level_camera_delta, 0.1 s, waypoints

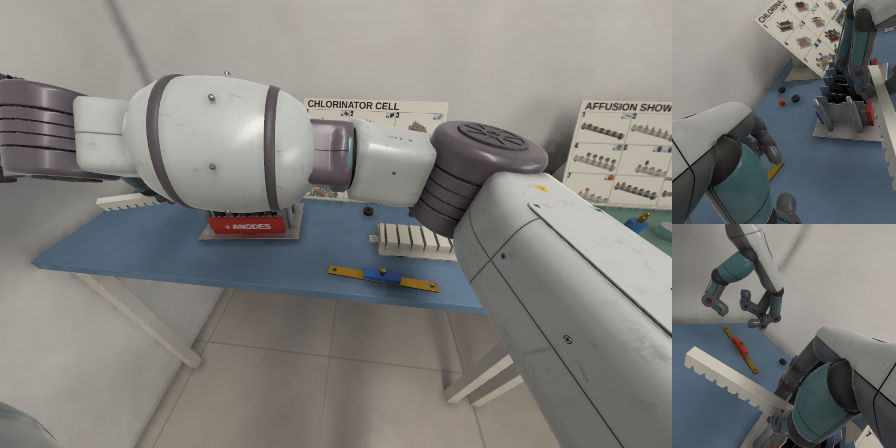R -350 254 406, -9 94 32, -26 -33 91, 9, tips 21 42 153, 30 71 154, 6 71 155. L -514 251 499, 0 100 0, -72 1 -69, 25, tips 24 -27 133, 25 -90 135, 9 -55 93. Camera 416, 0 65 76, 100 0 0

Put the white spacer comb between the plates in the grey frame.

R538489511484509497491t502516495i500490496m500494497 L500500499500500501499t500500500i500500500m500500500
